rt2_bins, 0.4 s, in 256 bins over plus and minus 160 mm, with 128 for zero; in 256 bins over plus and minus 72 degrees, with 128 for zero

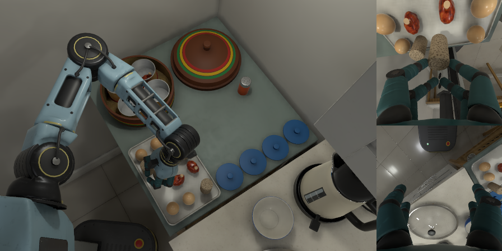R 349 16 1098, 0 0 -100, 0 100 0, 112, tips 19 -66 131, 19 66 131, -19 66 131, -19 -66 131. L 265 299 985, -37 -18 -91, 44 -90 0, 32, tips 18 23 131, 19 -25 131, -19 -8 126, -19 8 126. Base. Camera 382 92 1898, -3 38 -93, 100 8 0

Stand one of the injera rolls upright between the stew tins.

0 127 128 128 128 128 128 0 128 128 128 128 128 128 128 128 128 128 128 128 116 200 144 128 128 201 215 128 128 128 128 128 128 128 128 128 128 128 128 128 128 128
